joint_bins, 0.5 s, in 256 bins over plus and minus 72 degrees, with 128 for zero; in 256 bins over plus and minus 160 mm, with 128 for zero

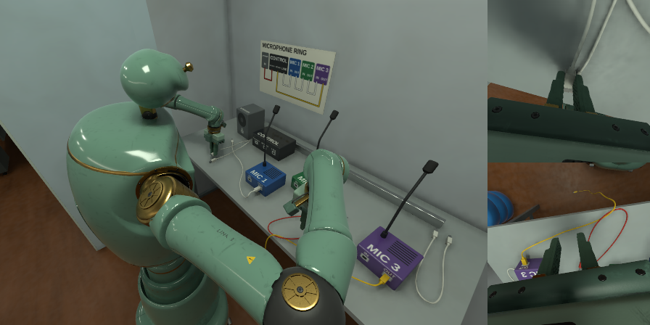R joints 130 70 -115 123 134 -106 65, 407 -323 999, 0 0 -100, -32 95 0, 27. L joints 56 82 -66 124 111 -97 -87, 338 371 842, -13 -5 -99, 39 -92 -1, 15. Torso joints 281. Base. Camera 104 -593 1507, 31 74 -60, 92 -40 -2

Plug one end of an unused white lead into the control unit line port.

128 128 128 128 128 128 128 62 140 113 127 123 130 116 203 18 128 128 128 128
